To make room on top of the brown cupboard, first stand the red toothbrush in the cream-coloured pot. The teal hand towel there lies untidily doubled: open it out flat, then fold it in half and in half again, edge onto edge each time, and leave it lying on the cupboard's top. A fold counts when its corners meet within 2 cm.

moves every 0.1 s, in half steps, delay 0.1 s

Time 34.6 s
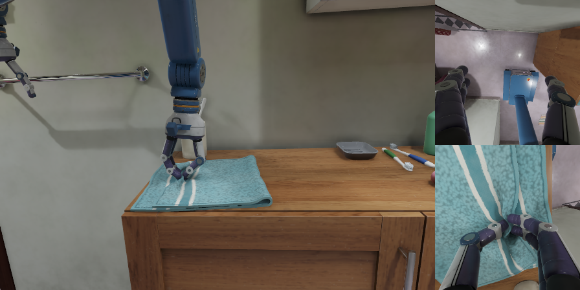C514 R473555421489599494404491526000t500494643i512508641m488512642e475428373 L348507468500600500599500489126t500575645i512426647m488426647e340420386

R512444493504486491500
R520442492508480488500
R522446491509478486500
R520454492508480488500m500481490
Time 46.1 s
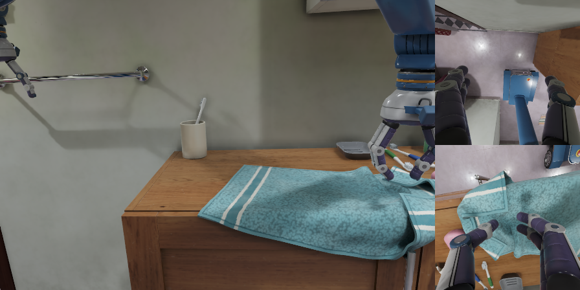C514 R578546381496600504402496519030t500476646i512523647m488523647e523455326 L348507468500600500599500489126t500575645i512426647m488426647e340420387

R491490487
R486490489500504500500t500489500i500511500m500511500
R476492495500512500500t500477500i500523500m500523500
R462492504500522500500t500466500i500533500m500533500
R451492510498530499500t500468500i500532500m500532500
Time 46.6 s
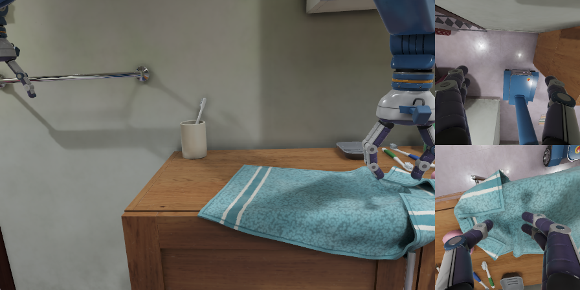C514 R576546382496600504403496524058t500462646i512537647m488537647e523454326 L348507468500600500599500489126t500575645i512426647m488426647e340420387

R442494514497536501500i500525499m500524499
R439496515497538501500t500486499i500514499m500514499
R436496518500540500500t500492499m500506499
R436494518500540500500
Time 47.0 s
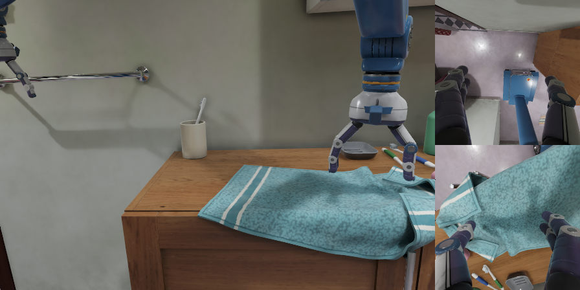C514 R564547389498600503414496551117t500432646i512566647m488566647e523451324 L348507468500600500599500489126t500575645i512426647m488426647e340420387

R439494515500540500500t500499500
R441494516499540502500t500501500
R440496518499540502500
R439496520497538501500
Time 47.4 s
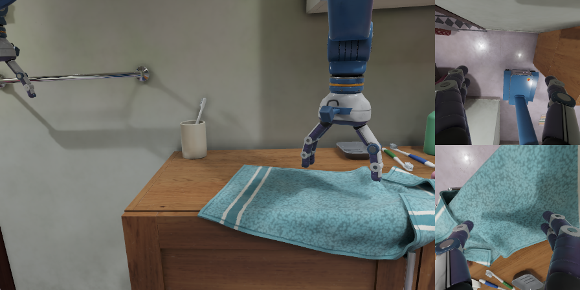C514 R554547395499600503429497570118t500432646i512567647m488567647e522449326 L348507467500600500599500489126t500575645i512426647m488426647e340420386

R440498518498538499500
R442498519500540500500
R444496519500540500500
R443496521499540502500
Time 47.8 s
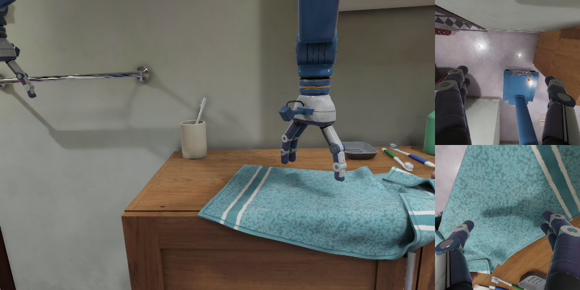C514 R541548403500600502454498589117t500432646i512567647m488567647e517442335 L348507468500600500599500489126t500575645i512426647m488426647e340420386

R443498521499540502500
R443500521500540500500
R443498521500538500500
R445498522500538500500
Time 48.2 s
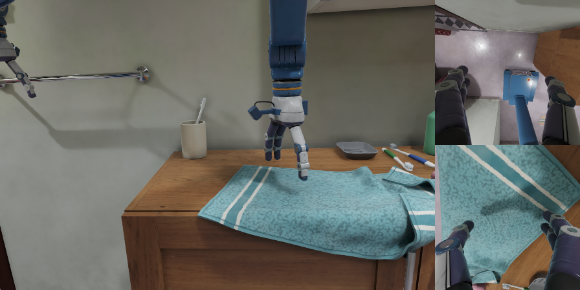C514 R530549410501600502477499597117t500432646i512567647m488567647e512438343 L348507468500600500599500489126t500575645i512426647m488426647e340420386

R444498524500540500500
R446498525500540500500
R447498523499538502500
R449500522499536502500
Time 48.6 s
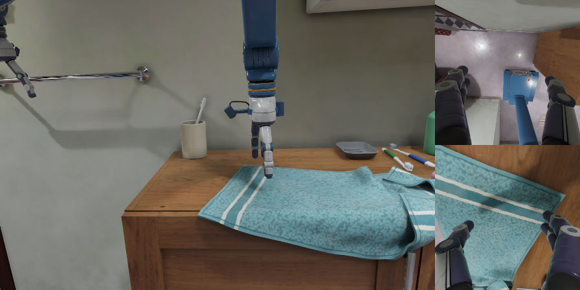C514 R519549417501600501504499600117t500432646i512567647m488567647e504434353 L348507468500600500599500489126t500575645i512426647m488426647e340420386

R458500517500530500500
R471498510500522500500
R484496501500514500500
R496496494
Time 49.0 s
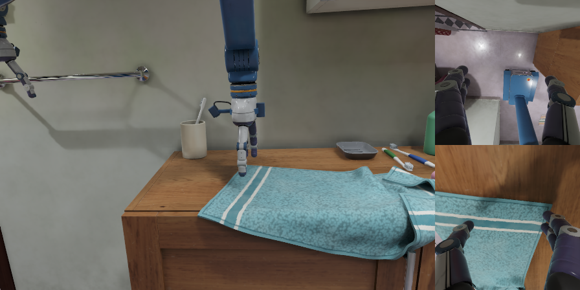C514 R510550422501600500523500597117t500432646i512567647m488567647e497433361 L348507468500600500599500489126t500575645i512426647m488426647e340420386

hold
hold
hold
hold
R505496494
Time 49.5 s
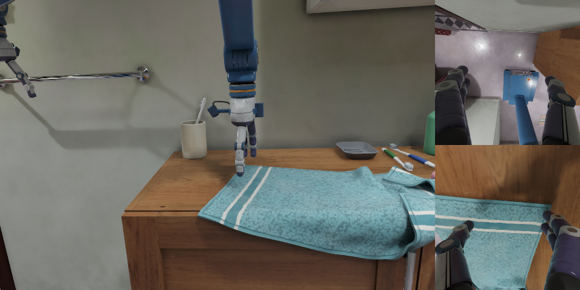C514 R510550422501600500524499597117t500432646i512567647m488567647e496433361 L348507468500600500599500489126t500575645i512426647m488426647e340420386

hold
hold
hold
R506512487
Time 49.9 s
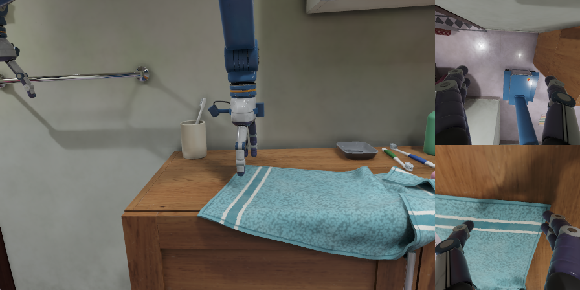C514 R511550422501600500524499597117t500432646i512567647m488567647e496433361 L348507468500600500599500489126t500575645i512426647m488426647e340420386

R511524483
R511530483
R507526486
R503522488
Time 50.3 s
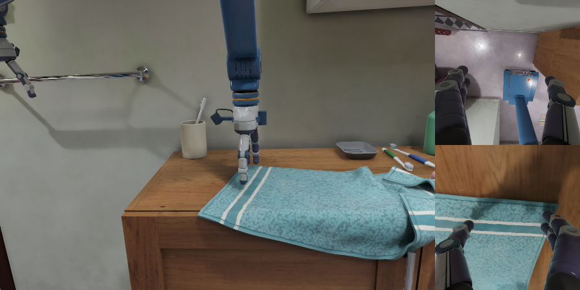C514 R512555421501600500524500597117t500432646i512567647m488567647e497436362 L348507468500600500599500489126t500575645i512426647m488426647e340420386

R503516488
R503506490
R503502490
hold
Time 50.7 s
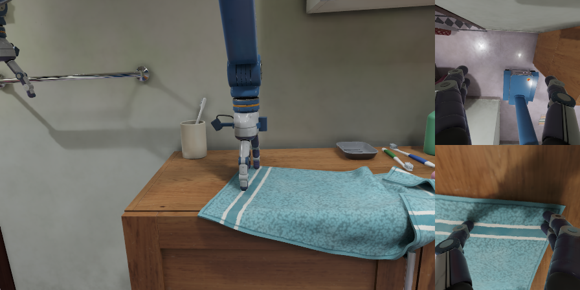C514 R512558421501600501524499597118t500432646i512567647m488567647e497438364 L348507467500600500599500489126t500575645i512426647m488426647e340420386

hold
R488502503500498500500
R472504516500494500500
R460504527500492500500
R454502531500492500500t500501500i500499500
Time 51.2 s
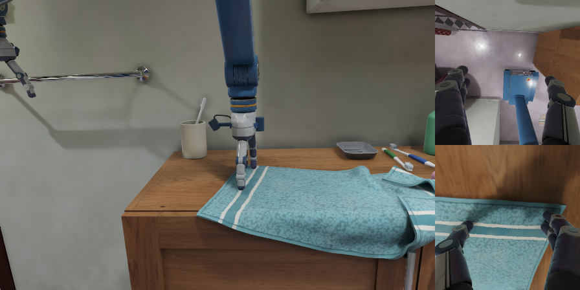C514 R510558423501600501522499597119t500431645i512567647m488567647e494438366 L348507467500600500599500489126t500575645i512426647m488426647e340420387

R449504531500490500500t500502500
R448504528501490498500
R445504527500490500500
R444504524500490500500t500503501
